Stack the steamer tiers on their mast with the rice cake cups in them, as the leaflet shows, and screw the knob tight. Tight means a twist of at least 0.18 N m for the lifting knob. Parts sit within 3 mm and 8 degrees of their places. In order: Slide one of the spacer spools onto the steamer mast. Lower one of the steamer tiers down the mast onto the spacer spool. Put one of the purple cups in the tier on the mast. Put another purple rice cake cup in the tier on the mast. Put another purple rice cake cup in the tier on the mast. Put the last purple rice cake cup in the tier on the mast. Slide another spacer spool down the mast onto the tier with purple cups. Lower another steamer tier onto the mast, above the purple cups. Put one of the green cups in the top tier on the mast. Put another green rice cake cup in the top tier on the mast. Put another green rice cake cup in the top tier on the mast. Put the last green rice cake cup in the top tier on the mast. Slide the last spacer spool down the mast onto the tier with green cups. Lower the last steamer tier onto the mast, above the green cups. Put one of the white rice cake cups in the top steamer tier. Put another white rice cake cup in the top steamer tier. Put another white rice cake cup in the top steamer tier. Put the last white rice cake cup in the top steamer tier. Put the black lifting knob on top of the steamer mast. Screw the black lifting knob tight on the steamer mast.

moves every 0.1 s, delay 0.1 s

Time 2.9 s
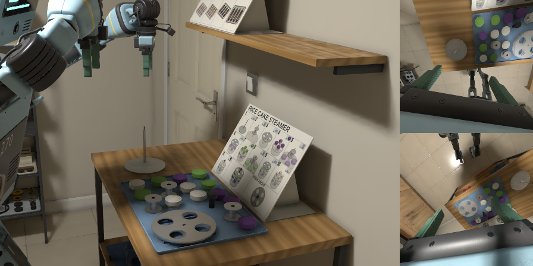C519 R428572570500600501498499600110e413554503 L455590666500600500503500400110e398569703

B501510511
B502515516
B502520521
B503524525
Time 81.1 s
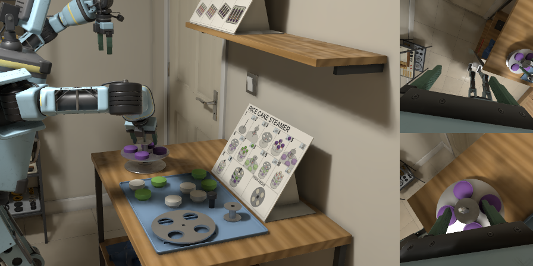C519 R450663685508584554599500486071e448593582 L397589773500600500548500412110e329570779

R502481484499502500481
R506484470497505500500e492487474
R511493457495508501500
R514502449494510502500
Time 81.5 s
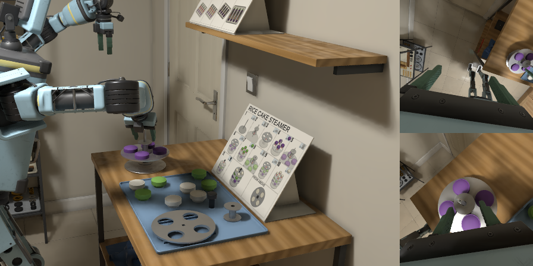C519 R452657678510585552598500482052e446589575 L397590773500600500548500412110e329569779

R515510445493511502500
R516509445493511502500
R516509445493511503500e483504466
R515509445492511503500e482503468
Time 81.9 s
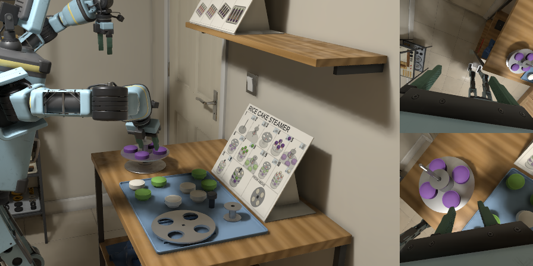C519 R458659655515589542594500467052e440591557 L397590773500600500548500412110e329569779

R514509445493511503500e480506468
R515508445493512503500
R514510444493512504500
R514508445493512504500
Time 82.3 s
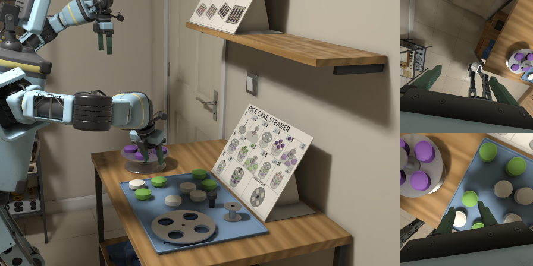C519 R465663631517594530587500451052e431594543 L397590773500600500548500412110e329570779

R514509445493512504500
R514509445494511504500
R514509445494511505500
R514510446494512505500
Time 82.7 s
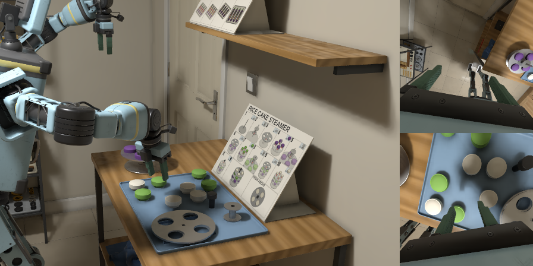C519 R471667604515597517576500435052e420599531 L397589773500600500548500412110e329570779

R514510446494512505500
R513510445495511505500
R513509446495511505500
R513509446495511506500
